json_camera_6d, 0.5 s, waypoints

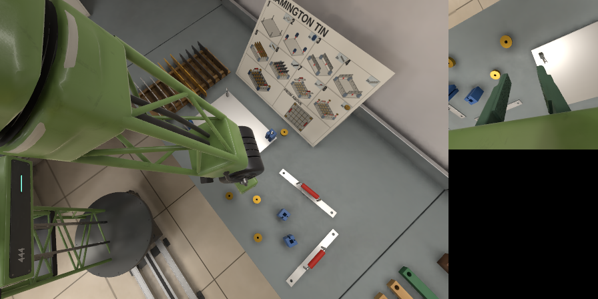R 41 86 614, 7 31 95, -52 -80 30, 46. Base. Camera 1556, -7 -31 -95
{"arm": {"position": [0.041, 0.086, 0.614], "rotation": [-0.852, 0.513, -0.100, -0.518, -0.802, 0.299], "gripper": 0.046}, "base": [0.000, 0.000, 0.000]}

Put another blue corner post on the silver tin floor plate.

{"arm": {"position": [0.168, 0.227, 0.563], "rotation": [-0.899, 0.432, -0.069, -0.431, -0.848, 0.308], "gripper": 0.046}, "base": [0.000, 0.000, 0.000]}
